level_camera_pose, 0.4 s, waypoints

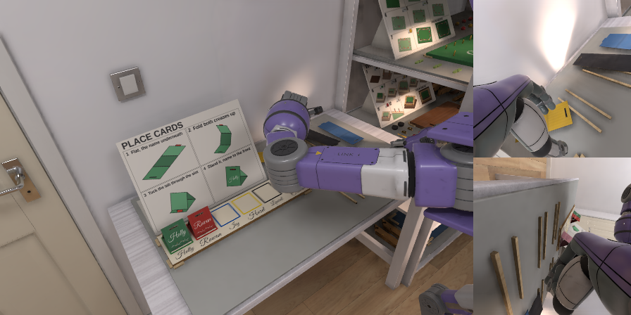R 479 660 902, -53 50 69, -78 4 -62, 0, tips 22 44 81, 18 47 124, 6 44 74, -10 40 66. L 118 611 922, 1 100 -1, 21 -2 -98, 55, tips 15 -12 124, 21 -82 125, 4 -82 125, -12 -82 121. Base. Camera 1531, -5 58 81, 100 9 0
R620665476447550569422504438000t500500500i500500500m500500500r500500500 L529653480501600499521498402055t500500500i500500500m500500500r500500500 B500500500

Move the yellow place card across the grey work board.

Ri500499499m500500501 L525663496505600503501503400060t500503500i500499500m500497500r500498500
